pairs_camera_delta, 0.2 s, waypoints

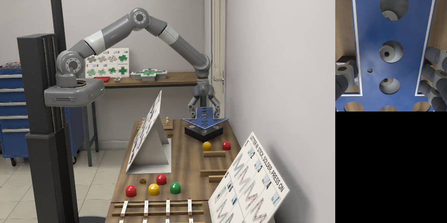R 200 19 2062, 9 96 28, 99 -6 -11, 94, tips 0 -60 176, 30 57 178, 0 57 178, -30 57 178. Base. Camera 700, -3 -96 -28

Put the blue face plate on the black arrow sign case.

position x=-1 y=+8 z=+31 rotation rx=+0.1 ry=-0.1 rz=-0.1 grip=-15 thumb thumb_x=+0 thumb_y=+17 thumb_z=-1 index index_x=+0 index_y=-10 index_z=+0 middle middle_x=+0 middle_y=-10 middle_z=+0 ring ring_x=+0 ring_y=-10 ring_z=+0 | base forward=+0 left=+0 turn_left=+0.0
